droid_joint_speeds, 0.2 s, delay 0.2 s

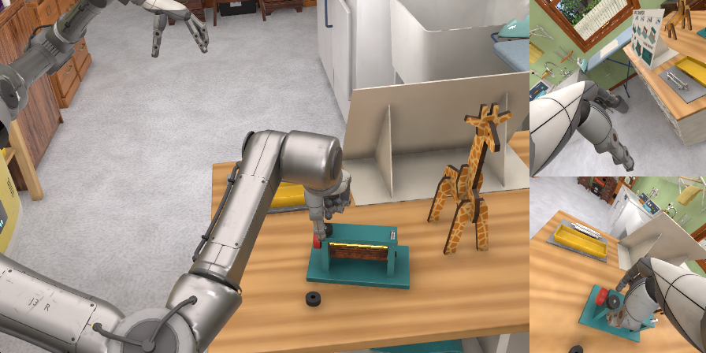R joints 61 44 -39 98 78 -76 -4, 703 -124 119, 0 0 -100, 50 87 0, 27, tips 14 21 134, 17 81 135, 6 47 80, -11 44 71. L joints 15 82 22 130 82 -96 40, 490 464 266, 0 0 -100, -100 0 0, 104, tips 9 10 133, 25 -112 135, 6 -113 135, -11 -113 131. Torso joints 645. Camera 510 -903 758, 10 83 -55, 98 -17 -8

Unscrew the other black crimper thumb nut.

[-0.03, -0.01, -0.01, 0.00, -0.02, 0.02, -0.01, 0.73, 0.000, 0.000, 0.000, 0.000, 0.000, 0.000, 0.000, 0.000, 0.000, 0.000, 0.000, 0.000, 0.00, 0.00, 0.00, 0.00, 0.00, 0.00, 0.00, 0.00, 0.000, 0.000, 0.000, 0.000, 0.000, 0.000, 0.000, 0.000, 0.000, 0.000, 0.000, 0.000, 0.000]
